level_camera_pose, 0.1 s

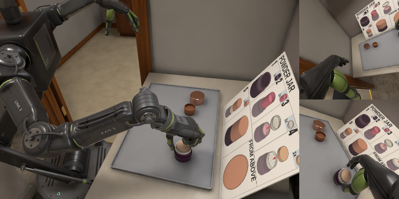R 66 557 454, 2 100 -1, 96 -2 27, 55, tips 15 11 124, 24 81 125, 6 81 125, -10 42 58, -22 40 52. L -136 343 859, 0 100 0, -100 0 -9, 96, tips 15 12 123, 21 -106 124, 4 -106 125, -13 -107 122, -28 -104 102. Camera 624, -5 63 77, 100 7 0
R517639364502600499596498527055t500500500i500500500m500500500r500500500l500500500 L466586465500600500400500491096t500500500i500500500m500500500r500500500l500500500

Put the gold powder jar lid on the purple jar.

R517636364502600499596498527060t500497500i500504500m500504500r500499506l501499504
